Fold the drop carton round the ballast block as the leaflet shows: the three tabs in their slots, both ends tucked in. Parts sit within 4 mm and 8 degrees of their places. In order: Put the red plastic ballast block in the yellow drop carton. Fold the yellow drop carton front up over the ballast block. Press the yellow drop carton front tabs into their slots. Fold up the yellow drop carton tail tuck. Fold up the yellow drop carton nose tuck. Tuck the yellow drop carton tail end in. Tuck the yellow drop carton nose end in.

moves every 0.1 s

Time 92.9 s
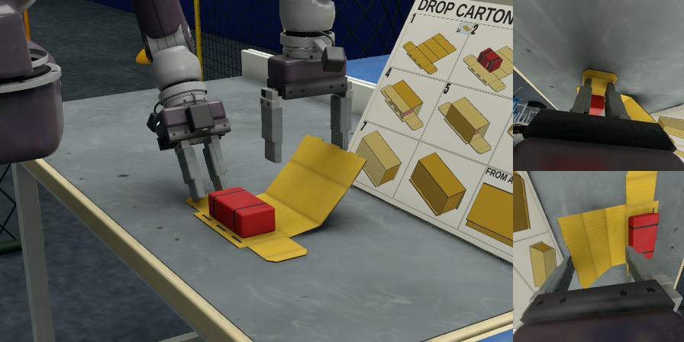C518 R514584526498600499412498452094e484475491 L480601535524586456588499547027e443487548

R506506502
R507507503
R506507503
R506506503
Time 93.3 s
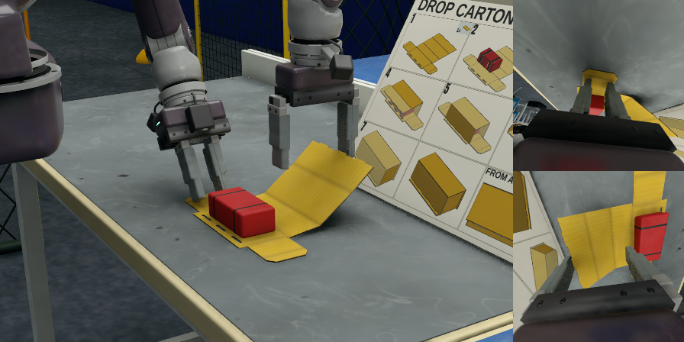C518 R516587527498600499412497452094e486479492 L480601535524586456588499547027e443487548

R506506502
R505506502
R505507502
R504507502
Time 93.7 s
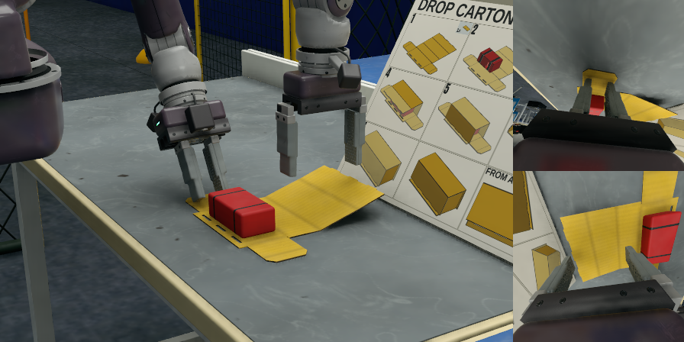C518 R519590528498600499412497452094e487483493 L480601535524586456588499547027e443487548

R504507502
R503506501
R502504500
hold
